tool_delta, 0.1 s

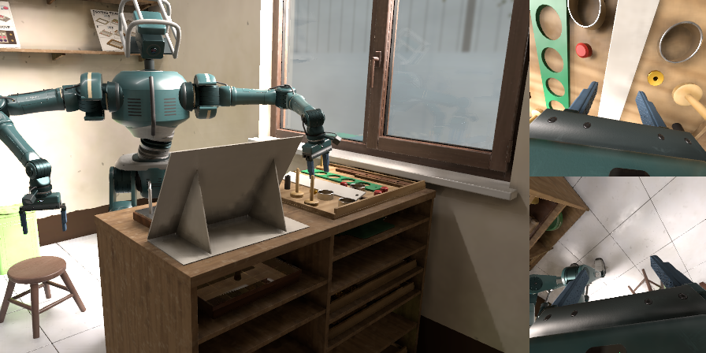R -739 561 1433, 0 100 0, -96 0 -29, 110. L 209 390 1614, 15 98 15, -73 21 -65, 68. Base. Camera 1244, 0 25 97, 100 -2 0

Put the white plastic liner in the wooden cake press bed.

R500500500 L501500524500501500500
